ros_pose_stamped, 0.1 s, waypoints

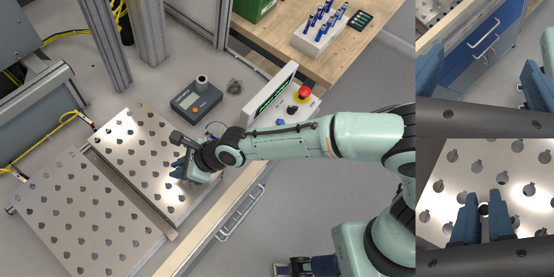R 525 -330 972, 56 -11 -82, -19 -98 0, 15. L 290 60 1185, 5 -78 -63, -96 13 -23, 94. Camera 486 -64 1675, -6 -45 -89, -100 6 4
right_pose: {position: {x: 0.5248, y: -0.3296, z: 0.9723}, orientation: {x: 0.949, y: -0.090, z: 0.300, w: 0.029}}
right_gripper: {position: 0.0148}
left_pose: {position: {x: 0.2898, y: 0.0597, z: 1.1846}, orientation: {x: 0.557, y: -0.710, z: 0.355, w: 0.244}}
left_gripper: {position: 0.0940}

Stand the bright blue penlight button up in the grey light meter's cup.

right_pose: {position: {x: 0.5248, y: -0.3291, z: 1.0253}, orientation: {x: 0.949, y: -0.090, z: 0.300, w: 0.028}}
right_gripper: {position: 0.0060}
left_pose: {position: {x: 0.2900, y: 0.0599, z: 1.1853}, orientation: {x: 0.557, y: -0.711, z: 0.355, w: 0.244}}
